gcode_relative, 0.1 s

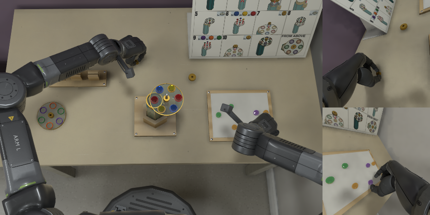R 468 -247 45, 0 -1 -100, 78 -63 0, 14, tips 15 27 124, 15 67 126, 6 44 74, -10 40 66, -21 39 59. L 620 194 15, 0 1 -100, -83 56 1, 1, tips 15 -35 124, 16 -58 125, 7 -44 67, -10 -40 59, -21 -39 53. Base. Camera 139 -16 1091, 30 7 -95, 25 -97 1

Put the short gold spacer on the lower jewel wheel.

T1 G91 G1 X0.0 Y0.0 Z0.0 A0.0 B0.0 C0.0 S13.4
T2 G91 G1 X0.0 Y0.0 Z1.8 A0.0 B0.0 C0.0 S0.0
